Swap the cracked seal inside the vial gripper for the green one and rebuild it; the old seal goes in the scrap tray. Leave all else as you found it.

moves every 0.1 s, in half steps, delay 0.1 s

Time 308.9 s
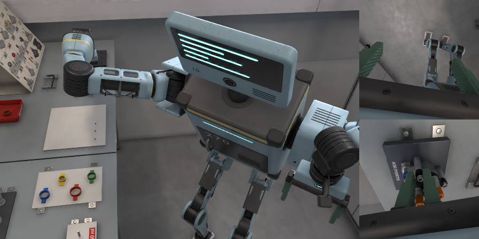C541 R403716571488598517409496459014e423660484 L586676372500600499416500554110e660621391

R505500504514390483500
R502500504514392483486
R500500503506456492500
R498500499495544506500
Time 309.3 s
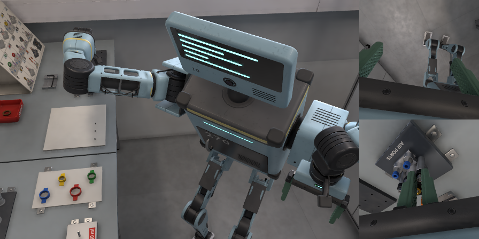C541 R404716571487598516464511407009e423658485 L586676372500600499416500554110e660621391

R497500497487596515500
R497502497486610520500
R497500497486610520500
R496500499486610520500
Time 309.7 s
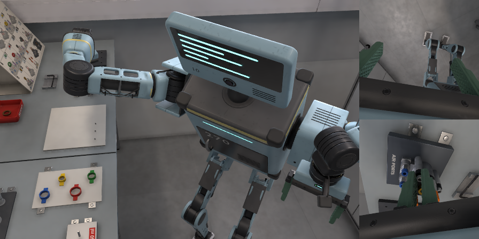C541 R403717571487598517413497451009e423660484 L586676372500600499416500554110e660621391

R497500500490570512514
R500500500503482497505
R504500501511416486500
R500500500512392482500
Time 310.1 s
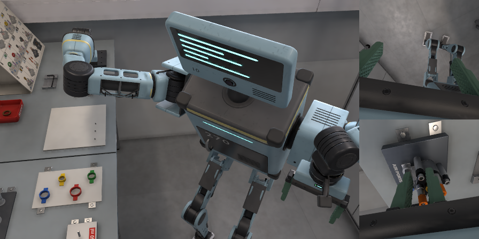C541 R403716571488598517405493470015e423660484 L586676372500600499416500554110e660621391

R503500503514390480500
R502500504515390481500
R502500504511410486486
R500500500501490498500
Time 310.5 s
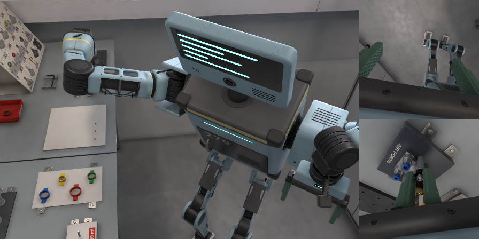C541 R404716571488598517456510411010e423659484 L586676372500600499416500554110e660621391

R500502497491570511500
R498502496486604517500
R498502496485610519500
R497500497486610520500
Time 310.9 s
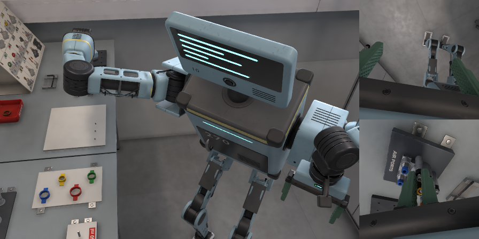C541 R403717571488598517420500441009e423660484 L586676372500600499416500554110e660621391

R497500497488604518515
R498500499495536506505
R502500501506448492500
R500500500511402486500
